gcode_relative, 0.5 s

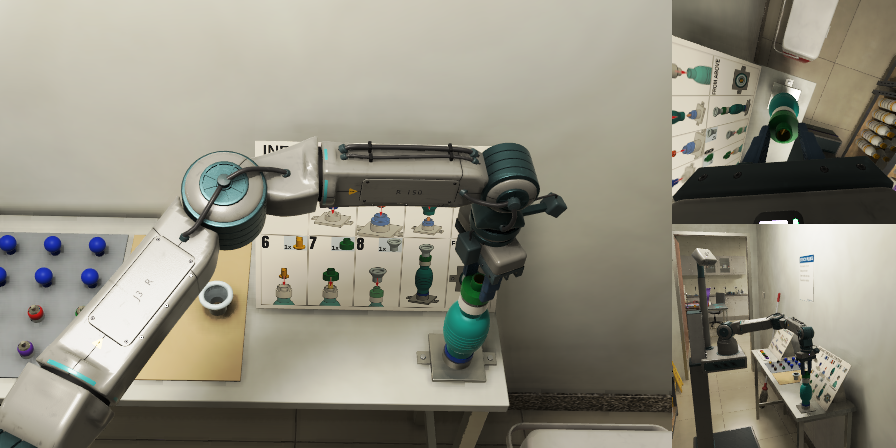R 425 -550 228, 0 -2 -100, -93 -36 1, 40. Camera -250 -291 1188, 63 -4 -77, -2 -100 4

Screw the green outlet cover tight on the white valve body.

G91 G1 X-0.6 Y-0.5 Z1.5 A0.0 B0.8 C52.0 S60.8
